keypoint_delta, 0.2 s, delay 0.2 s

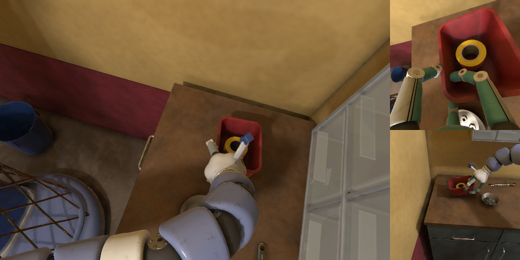R 111 638 218, 5 78 62, 57 49 -66, 22, tips 0 -27 147, -2 -1 134, -26 8 147. Camera 731, 6 91 41, 100 -7 0

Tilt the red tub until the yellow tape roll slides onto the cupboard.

R493459547459539445478528442t500502499i489493489m505504500
